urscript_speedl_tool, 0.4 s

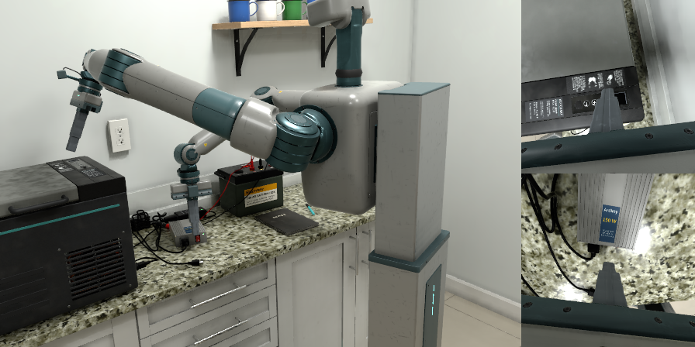R -242 629 1500, 5 99 -15, 95 0 32, 0. L -572 305 1402, -34 91 -25, -59 0 81, 0. Base. Camera 694, -1 28 96, 100 4 0

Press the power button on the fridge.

speedl(in_tool([-0.012, 0.015, -0.048, 0.00, 0.07, -0.02]), a=5) # right
rq_move(255) # right
speedl(in_tool([-0.015, 0.003, 0.027, 0.01, -0.01, -0.02]), a=5) # left
rq_move(255) # left
set_base([0.000, 0.000, 0.000])
